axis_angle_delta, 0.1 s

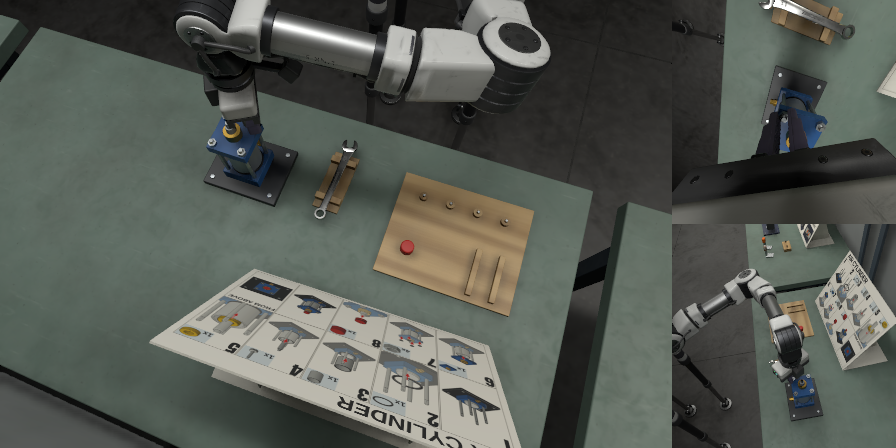R 661 -198 140, 0 0 -100, 87 50 0, 12. Base. Camera 970 97 747, -29 -16 -94, -35 94 -5

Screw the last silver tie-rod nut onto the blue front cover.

rotation: -0.02 -0.03 1.00 0.5; gripper: 2.7
base: 0.0 0.0 0.0
